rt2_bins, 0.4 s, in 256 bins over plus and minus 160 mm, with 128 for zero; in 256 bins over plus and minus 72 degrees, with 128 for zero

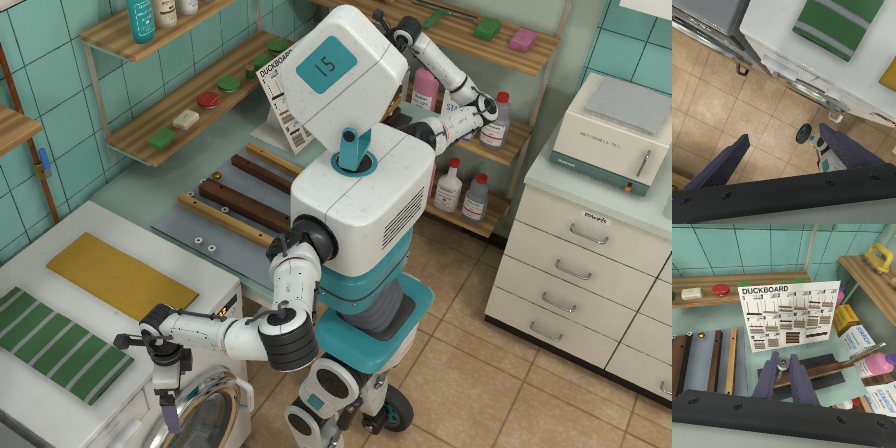R 384 -521 1153, 62 -18 -77, -28 -96 0, 21. L 150 517 947, 0 0 -100, 64 -77 -1, 128. Base. Camera -519 990 2254, 38 -60 -71, -82 -57 5

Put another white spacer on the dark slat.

0 128 128 123 128 128 128 254 128 128 128 128 128 128 0 128 128 128
